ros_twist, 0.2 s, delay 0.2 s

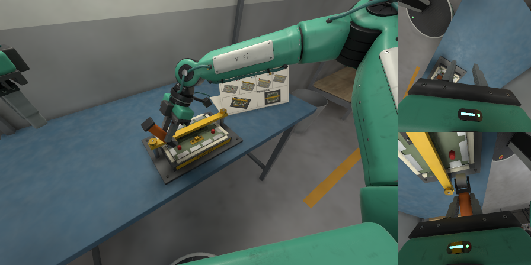R 507 30 1024, -20 46 -87, -92 -39 0, 27. L 424 262 1202, 0 0 -100, 65 76 0, 41. Base. Head -10 45. Camera 136 -14 1396, 69 -12 -71, -17 -98 0

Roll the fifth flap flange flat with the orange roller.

right_twist: {linear: {x: 0.128, y: 0.185, z: 0.023}, angular: {x: -0.86, y: -0.34, z: 0.00}}
right_gripper: {position: 0.000}
left_twist: {linear: {x: -0.001, y: 0.005, z: -0.001}, angular: {x: 0.00, y: 0.00, z: 0.00}}
left_gripper: {position: 0.041}
cmd_vel: {linear: {x: 0.000, y: 0.000}, angular: {z: 0.00}}
head: {pan: 0.00, tilt: 0.00}
